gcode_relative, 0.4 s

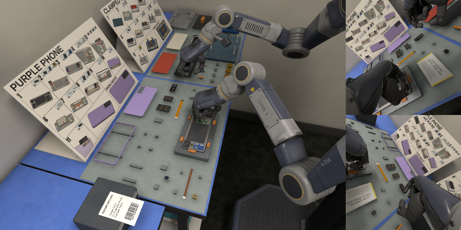R 531 -228 68, 0 0 -100, 84 55 0, 9, tips 17 30 107, 18 65 108, 7 43 74, -10 40 66, -21 39 60. L 441 -68 25, 0 1 -100, -100 0 0, 0, tips 17 -37 106, 19 -53 108, 6 -43 74, -10 -40 66, -22 -39 60. Base. Camera 346 537 636, 23 -67 -71, -95 -30 -3

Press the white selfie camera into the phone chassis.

T1 G91 G1 X0.0 Y0.0 Z0.0 A0.0 B0.0 C0.0 S9.6
T2 G91 G1 X0.2 Y-0.3 Z-2.5 A0.0 B0.0 C0.0 S0.1
T2 M100 (thumb) 0.1 -5.9 0.4
T2 M100 (index) -0.3 0.5 -1.0
